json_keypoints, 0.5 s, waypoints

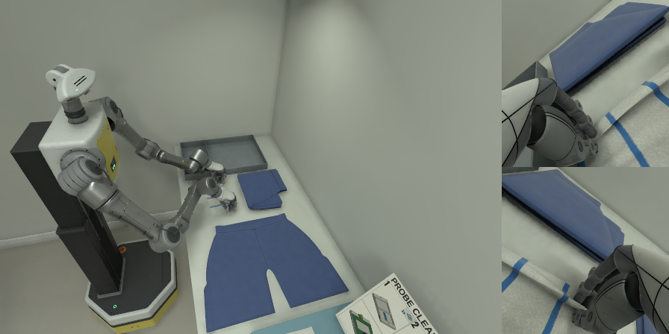R 625 -31 17, 1 1 -100, 100 1 1, 7, tips 16 38 134, 25 61 135, 6 61 135, -11 59 132. L 608 180 18, 2 0 -100, -100 -1 -2, 2, tips 17 -41 134, 24 -59 135, 6 -59 134, -11 -59 132. Base. Camera 439 -1007 1159, 23 73 -65, 97 -24 6
{"right": {"points": [623.1, -31.7, 136.6, 611.5, -31.2, 16.5, 638.2, -31.0, 16.9], "thumb": [16.5, 38.0, 134.0], "index": [24.7, 60.6, 135.4], "middle": [6.5, 61.1, 135.0], "ring": [-11.2, 58.7, 131.5]}, "left": {"points": [605.1, 180.2, 138.3, 597.2, 180.2, 18.0, 618.7, 180.4, 18.6], "thumb": [17.0, -41.4, 134.3], "index": [24.4, -59.1, 134.7], "middle": [6.4, -59.2, 134.3], "ring": [-11.3, -59.1, 131.5]}, "base": [0.0, 0.0, 0.000]}

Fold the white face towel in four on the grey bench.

{"right": {"points": [623.0, -32.0, 132.4, 614.7, -31.7, 12.3, 634.7, -31.6, 12.6], "thumb": [16.6, 40.1, 134.6], "index": [25.0, 51.2, 135.0], "middle": [6.6, 52.7, 135.4], "ring": [-11.2, 52.1, 131.5]}, "left": {"points": [605.1, 180.7, 131.8, 596.3, 180.9, 11.7, 616.6, 181.1, 11.9], "thumb": [18.3, -49.2, 134.8], "index": [25.3, -58.4, 135.7], "middle": [6.4, -52.2, 136.0], "ring": [-11.3, -51.6, 131.5]}, "base": [-0.2, 0.1, 0.000]}
